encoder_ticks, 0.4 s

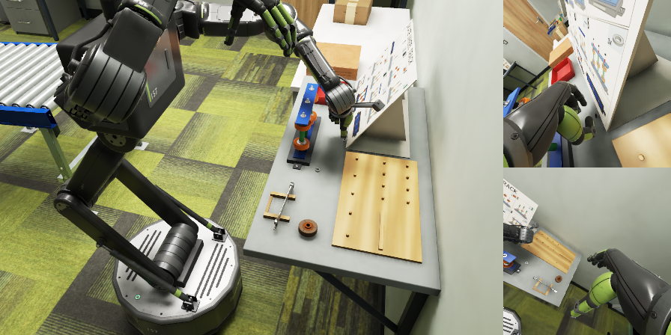R joints 126 37 -70 102 -87 109 -114, 405 -135 1281, 0 0 -100, 100 0 0, 96, tips 15 -12 123, 21 106 124, 4 106 125, -13 107 122, -28 104 102. L joints 90 16 -118 64 74 -94 142, 580 231 839, 5 5 -100, 1 -100 -5, 13, tips 17 -27 106, 17 -67 108, 6 -44 74, -10 -40 66, -21 -39 60. Torso joints 400. Base. Camera 595 -816 1599, -22 71 -67, 96 27 -3
3483,2465,1251,3208,1063,3290,748,96,15,-12,123,21,106,124,4,106,125,-13,107,122,-28,104,102,3071,2232,706,2774,2893,982,3658,13,17,-27,106,17,-67,108,6,-44,74,-10,-40,66,-21,-39,60,400,0,0,2048

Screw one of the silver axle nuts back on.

3483,2465,1251,3207,1063,3290,748,96,15,-12,123,21,106,124,4,106,125,-13,107,122,-28,104,102,3046,2223,704,2750,2880,1000,3660,13,17,-27,106,18,-67,108,6,-44,74,-10,-40,66,-21,-39,60,400,0,0,2048
